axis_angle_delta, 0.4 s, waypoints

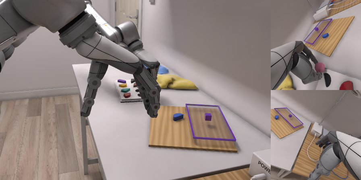R 503 -328 1023, 0 0 -100, 100 0 0, 104, tips 9 -10 133, 25 112 135, 7 113 135, -11 113 131. L 661 201 867, 3 -2 -100, -76 65 -4, 15, tips 15 -28 134, 17 -71 135, 7 -47 69, -11 -45 61. Base. Camera 469 -774 1235, 14 92 -37, 99 -14 2

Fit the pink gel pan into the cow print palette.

right position: 0.0 0.0 0.0; index: 0.0 0.0 0.0; ring: 0.0 0.0 0.0
left position: -1.9 7.2 -0.9; rotation: -0.02 0.03 -1.00 10.7; gripper: 0.0; thumb: 0.2 -2.0 -0.5; index: 0.2 2.0 -0.6; middle: 0.0 -0.1 -0.1; ring: 0.0 0.0 -0.1
base: 0.0 0.0 0.0
